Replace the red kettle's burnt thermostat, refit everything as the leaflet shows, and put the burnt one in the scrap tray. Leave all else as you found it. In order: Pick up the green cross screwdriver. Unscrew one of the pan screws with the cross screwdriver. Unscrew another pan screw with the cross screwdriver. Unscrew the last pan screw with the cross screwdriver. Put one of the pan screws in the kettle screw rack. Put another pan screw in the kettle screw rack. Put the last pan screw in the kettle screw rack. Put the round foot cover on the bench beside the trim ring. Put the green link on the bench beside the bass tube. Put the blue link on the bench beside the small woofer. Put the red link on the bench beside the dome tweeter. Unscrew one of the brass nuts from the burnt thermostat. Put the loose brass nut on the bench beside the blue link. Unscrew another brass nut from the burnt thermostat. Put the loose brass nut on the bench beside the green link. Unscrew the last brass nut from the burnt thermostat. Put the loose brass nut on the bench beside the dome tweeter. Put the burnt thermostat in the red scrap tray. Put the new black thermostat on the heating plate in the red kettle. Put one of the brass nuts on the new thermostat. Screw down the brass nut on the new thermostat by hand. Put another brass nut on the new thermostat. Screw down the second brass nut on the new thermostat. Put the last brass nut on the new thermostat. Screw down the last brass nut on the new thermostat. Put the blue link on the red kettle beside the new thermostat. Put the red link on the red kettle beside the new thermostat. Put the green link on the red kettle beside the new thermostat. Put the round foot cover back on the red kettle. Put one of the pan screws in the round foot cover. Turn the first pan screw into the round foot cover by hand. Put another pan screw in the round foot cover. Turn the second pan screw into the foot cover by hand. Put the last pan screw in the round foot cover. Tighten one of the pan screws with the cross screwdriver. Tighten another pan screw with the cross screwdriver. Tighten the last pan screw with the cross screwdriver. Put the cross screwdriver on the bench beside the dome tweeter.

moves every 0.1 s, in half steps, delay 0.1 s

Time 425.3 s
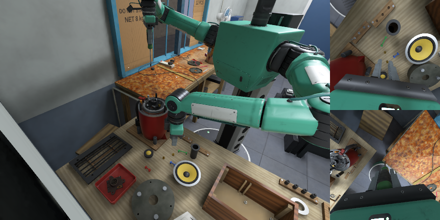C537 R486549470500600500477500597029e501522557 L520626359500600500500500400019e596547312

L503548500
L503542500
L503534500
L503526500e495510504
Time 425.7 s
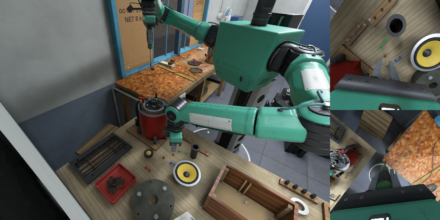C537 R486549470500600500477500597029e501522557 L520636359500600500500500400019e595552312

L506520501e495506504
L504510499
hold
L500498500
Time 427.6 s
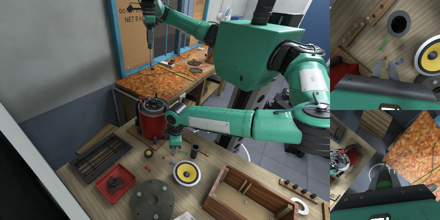C537 R486549470500600500477500597029e501521557 L520639359500600500501500400019e595553313

L502512499498468501500
L502514499498468501494
L502514499500468500500
L502516499500470500500
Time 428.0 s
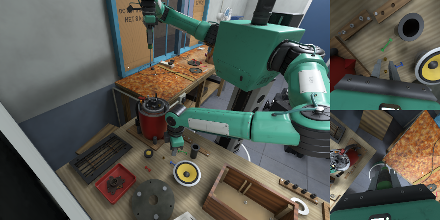C537 R486549470500600500477500597029e501521557 L520642359500600500524500403017e595555313

L502516499500480500500
L500516500500492500500
L501510502
L503502500
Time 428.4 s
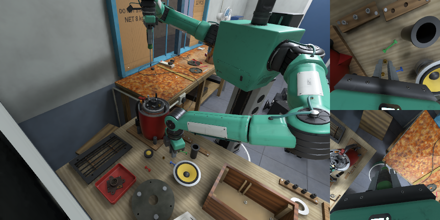C537 R486549470500600500477500597029e501521557 L520646359500600500536500407016e594557314

hold
L502498499501500502484
hold
L503498500
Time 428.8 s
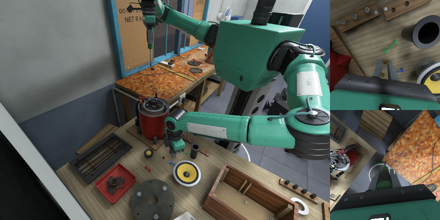C537 R486549470500600500477500597029e501521557 L520646359500600500536500407011e594558314

hold
hold
hold
L503480500
L503458500
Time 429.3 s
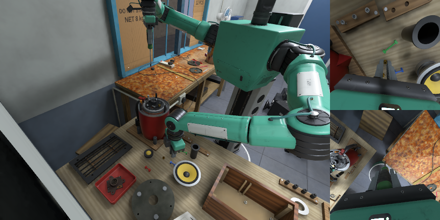C537 R486549470500600500477500597029e501521557 L520645359500600500536500407011e595557313

L503438500e503466495
L504424502499496498500e503460495
L501408502499480498500e502456496
Re498504494 L500398500500466500500e506454495
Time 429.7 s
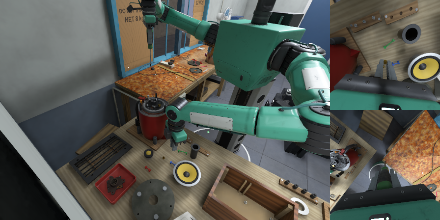C537 R486550470500600500477500597029e501521557 L520629359500600500542500409011e596548312

L500394503500460500500e509450495
L504398505502458499500
L502400506502458499500
L499400506500458500500
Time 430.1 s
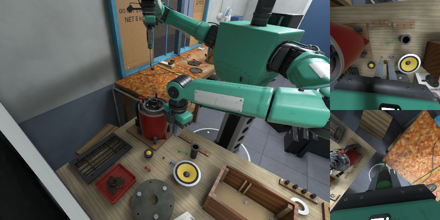C537 R486549470500600500477500597029e501522557 L520606360499600500569501427011e598538311

L497406512499460498500
L492414525499458498500
L476438550500458500500e455464531
L460462575500458500500e435472544
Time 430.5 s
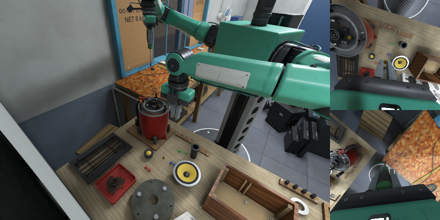C537 R486549470500600501477499597029e501521557 L517588366500600500588500452011e594529315

L455482587500458500500e426480554
L455494587500460500500
L455496587501460502500
L456496586501458502500
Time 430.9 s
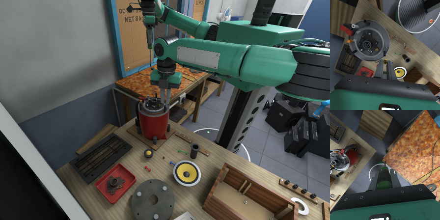C537 R485550470500600500477500597029e501521557 L506586386500600500598499482011e578525327

L460496581501458502500
L465500572500458503500
L478514546500458503500
L491528517500458500500
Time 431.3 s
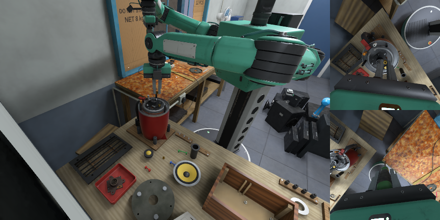C537 R485550470500600500477500597029e501521557 L498587401500600499599500514011e568524339

L498530501502458499500
L503522498501462502500
L504510499501476502500
hold
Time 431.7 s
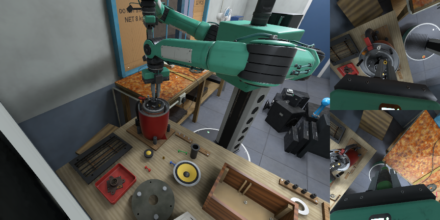C537 R486549470500600500477500597029e501521557 L498592401500600500592500540011e567526339

hold
L502498499
hold
hold
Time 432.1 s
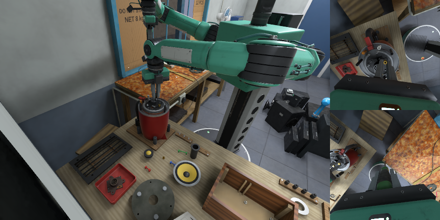C537 R486549470500600500477500597029e501521557 L498592401500600500592500540011e567526339

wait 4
L504500499
L507502499
L509506498
L506506498
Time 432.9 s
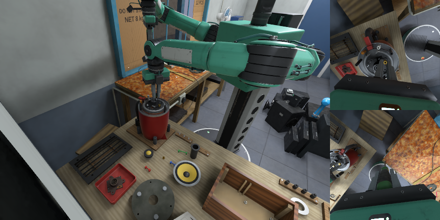C537 R486549470500600500477500597029e501521557 L498593401500600500592500540011e567526339

L503506498
L502508499
L503510498
L504510499
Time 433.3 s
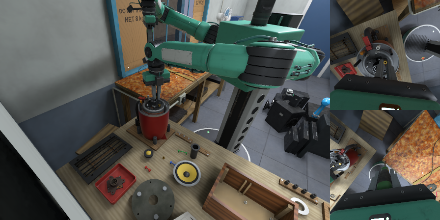C537 R486549470500600500477500597029e501521557 L498594401500600500592500540011e567527339

L503498498
hold
hold
hold
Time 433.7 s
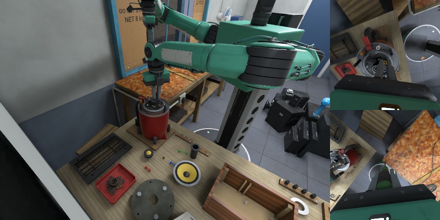C537 R486549470500600500477500597029e501521557 L498594401500600500592500540010e567527338

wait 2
L504500499
hold
L506502498
L506502501
hold
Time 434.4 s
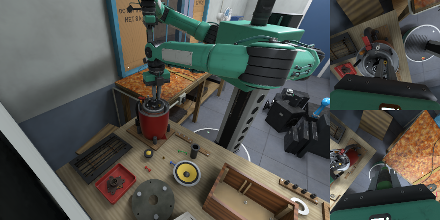C537 R486549470500600500477500597029e501521557 L499594401500600500592500540011e567527338

L502500503
L501500502
L501500502500500500500
L502500499
L503498498
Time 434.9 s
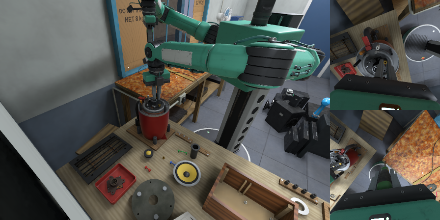C537 R486549470500600500477500597029e501521557 L499595401500600500592500540010e567527339

hold
L506500498
L507500499
L506500501
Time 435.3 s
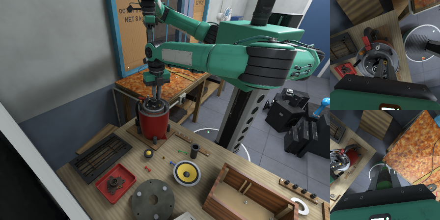C537 R485550470500600500477500597029e501521557 L499595401500600500592500540011e567527338

L504498502
L501498502
L500498500
L502498499
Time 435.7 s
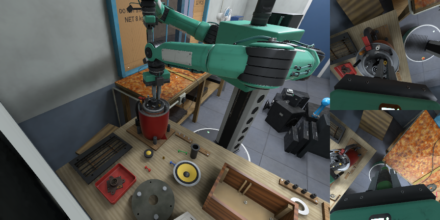C537 R486549470500600500477500597029e501521557 L499595401500600500592500540009e567527339

L503498498
L505498496
L505500496
L504500499
hold
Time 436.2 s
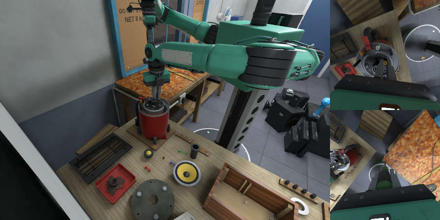C537 R486549470500600500477500597029e501521557 L499595401500600500592500540009e567527338

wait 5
L506498498
hold
hold
L503500498
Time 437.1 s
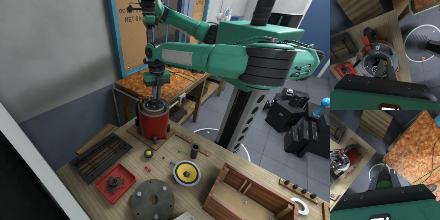C537 R485550470500600500477500597029e501521557 L499595401500600500592500540009e567527338

L503502498
L503502498
L504504499
L504506499
hold
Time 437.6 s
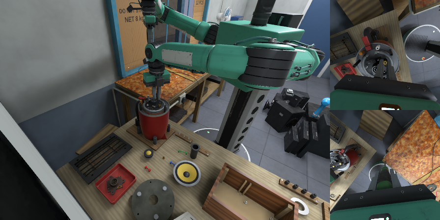C537 R486549470500600500477500597029e501521557 L499595401500600500592500540009e567528338

L503498498
hold
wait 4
L503500498500546500500
L503500498500590500500
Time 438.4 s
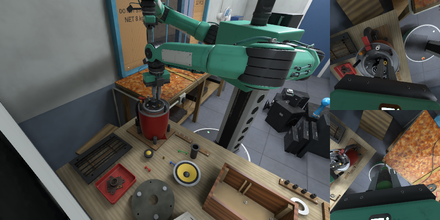C537 R486549470500600500477500597029e501521557 L499595401500600500596500527009e567528338

L503500498500606500500
L503500498498608501500
L503500498498608501500
L503500500499608498500
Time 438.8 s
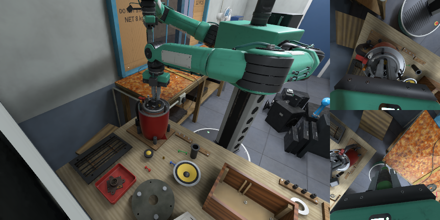C537 R486549470500600500477500597029e501521557 L498595401499600500586501449009e567531338

L503500500499608498500
L503500500500608500500
L503500500500608500500
L502500503500608500500
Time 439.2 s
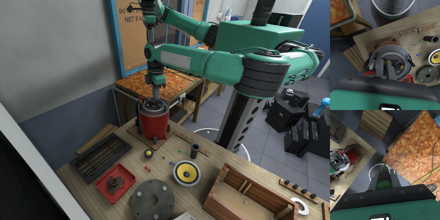C537 R486549470500600500477500597029e501521557 L498595401500600500523500403010e566534338

L502500503500610500500e497508502
L502500503500608500500
L505500503500608500500
L505502503500606500500
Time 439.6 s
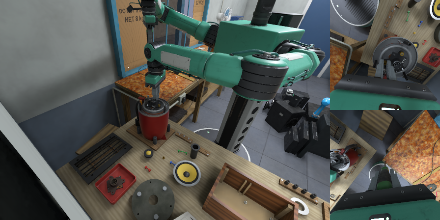C537 R486549470500600500477500597029e501521557 L498595401500600499444499417009e566535338

L505502503502608499500
L507502502502608499500
L507502502502608499500
L507502502500608500500
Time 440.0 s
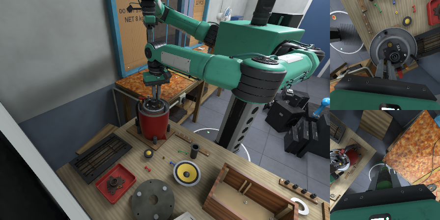C537 R486549470500600500477500597029e501521557 L498595402500600499401500484009e566537338

L507502502500608500500
L507502499502608499500e498504501
L507502499502608499500
L507502499502606499500
